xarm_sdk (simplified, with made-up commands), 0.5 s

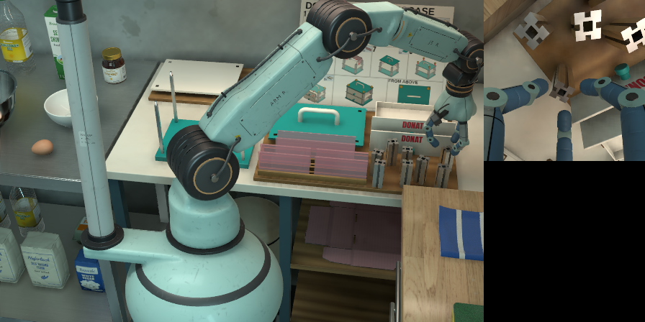R 335 -522 97, 0 0 -100, 90 44 0, 41, tips 0 -29 146, 25 14 146, -25 14 147. Base. Camera -1046 -285 1088, 77 16 -61, 17 -98 -3
arm.set_servo_cartesian([335.3, -521.5, 96.8, 180.0, -0.1, 116.2])
arm.set_gripper_position(248)
arm.move_thumb(0.0, -29.1, 146.4)
arm.move_index(24.6, 14.4, 146.3)
arm.move_middle(-24.7, 14.4, 146.6)
base.move(0.0, 0.0, 0.0)

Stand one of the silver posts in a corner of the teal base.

arm.set_servo_cartesian([334.3, -521.9, 80.8, 180.0, -0.1, 116.7])
arm.set_gripper_position(251)
arm.move_thumb(0.0, -29.4, 146.6)
arm.move_index(24.9, 14.6, 146.4)
arm.move_middle(-24.7, 14.5, 146.4)
base.move(-0.1, 0.0, 0.0)
